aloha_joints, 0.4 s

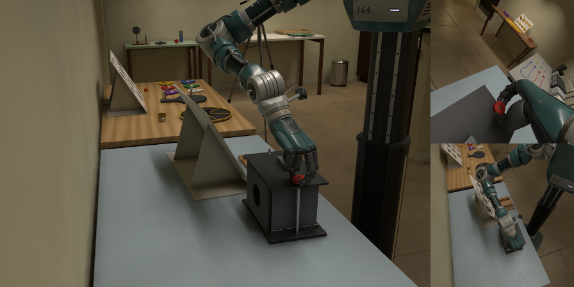R joints 40 48 -77 111 60 -43 -16, 387 -31 166, -1 0 -100, 27 96 0, 22, tips 16 29 124, 23 66 125, 7 64 125, -10 43 56, -22 42 51. Torso joints 902. Base. Camera 1208 411 575, -72 -61 -33, -64 77 -2
[0.698, 0.834, -1.348, 1.934, 1.050, -0.743, -0.282, 0.23, 0.016, 0.029, 0.124, 0.023, 0.066, 0.125, 0.007, 0.064, 0.125, -0.010, 0.043, 0.056, -0.022, 0.042, 0.051, 0.902, 0.000, 0.000, 0.000]

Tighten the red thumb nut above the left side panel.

[0.294, 0.711, -1.049, 2.102, 0.174, -1.090, 0.733, 0.07, 0.016, 0.045, 0.119, 0.022, 0.057, 0.123, 0.006, 0.055, 0.122, -0.010, 0.044, 0.055, -0.021, 0.042, 0.051, 0.901, 0.000, 0.000, 0.000]
